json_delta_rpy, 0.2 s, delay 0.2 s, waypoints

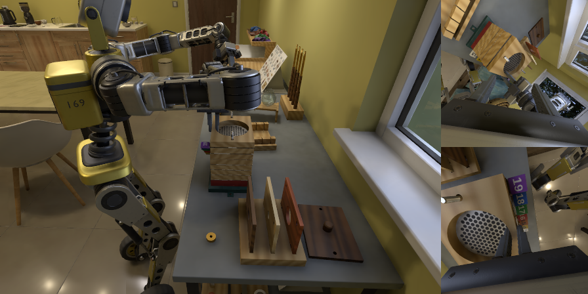R 340 -141 218, 0 0 -100, -87 50 0, 13. L 460 -27 357, -23 -69 -68, 13 -72 68, 75. Base. Camera -10 -851 653, 39 74 -55, 88 -47 0

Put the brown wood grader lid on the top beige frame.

{"right": {"position": {"x": 0.2, "y": 0.4, "z": -3.0}, "rotation": {"roll": 0.1, "pitch": 0.1, "yaw": -0.5}, "grip": 0.25}, "left": {"position": {"x": -0.7, "y": -0.5, "z": 0.3}, "rotation": {"roll": -0.1, "pitch": 0.0, "yaw": 0.2}}}
